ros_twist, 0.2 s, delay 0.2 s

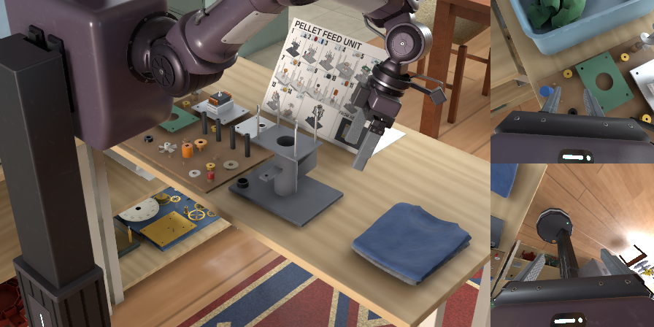R 271 -438 1209, -36 17 -92, -73 -67 16, 110. L 489 485 853, 26 43 -87, 86 -52 0, 44. Base. Camera -654 -1083 1914, 59 59 -55, 70 -71 -1

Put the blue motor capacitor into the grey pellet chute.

right_twist: {linear: {x: -0.004, y: 0.002, z: 0.002}, angular: {x: 0.00, y: 0.00, z: 0.00}}
right_gripper: {position: 0.110}
left_twist: {linear: {x: -0.118, y: 0.070, z: 0.007}, angular: {x: -0.03, y: -0.04, z: -0.82}}
left_gripper: {position: 0.044}
cmd_vel: {linear: {x: 0.000, y: 0.000}, angular: {z: 0.00}}
